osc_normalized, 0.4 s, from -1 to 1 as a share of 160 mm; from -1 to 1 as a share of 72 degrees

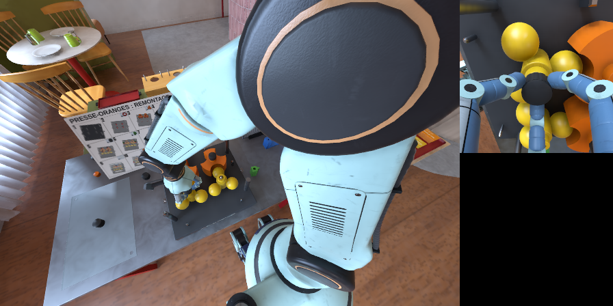R 274 256 934, 0 -1 -100, 84 -54 1, 28, tips 0 -22 145, 20 11 146, -18 12 145. Base. Camera 38 183 1489, 49 -21 -85, -38 -92 0

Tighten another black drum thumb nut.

[0.003, -0.003, -0.007, 0.003, -0.003, -0.495, 0.81, 0.000, 0.000, 0.000, 0.000, 0.000, 0.000, -0.004, -0.007, -0.003, 0.000, 0.000, 0.000]
